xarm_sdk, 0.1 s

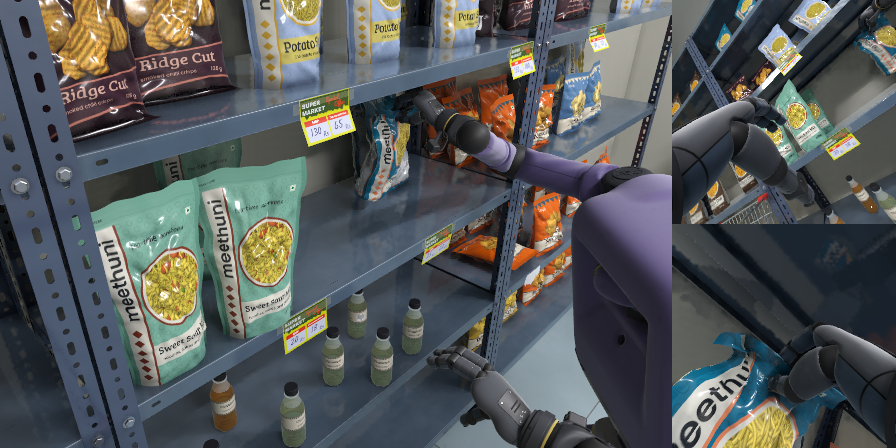R 585 -454 1196, 64 -67 -38, 26 -28 92, 0, tips 18 25 106, 26 40 106, 7 40 106. L 565 218 974, 63 -56 -53, -42 33 -85, 83, tips 17 11 104, 26 -92 107, 7 -92 107. Camera 732 795 1547, 0 -89 -46, -100 0 -1
right.set_servo_cartesian([585.1, -454.1, 1195.9, 112.3, -0.1, 43.7])
right.set_gripper_position(0)
right.move_thumb(17.7, 24.6, 105.8)
right.move_index(26.3, 39.7, 106.4)
right.move_middle(7.2, 39.7, 106.4)
left.set_servo_cartesian([565.3, 217.7, 974.0, -122.2, -1.3, -130.6])
left.set_gripper_position(850)
left.move_thumb(16.8, 10.8, 104.2)
left.move_index(26.3, -91.8, 106.6)
left.move_middle(7.2, -91.8, 106.6)

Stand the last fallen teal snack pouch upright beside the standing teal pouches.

right.set_servo_cartesian([564.5, -468.7, 1197.1, 111.9, -0.1, 43.6])
right.move_thumb(20.0, 52.5, 94.6)
right.move_index(26.3, 22.6, 94.5)
right.move_middle(7.2, 30.7, 100.8)
left.set_servo_cartesian([565.3, 217.9, 973.9, -122.2, -1.4, -130.6])
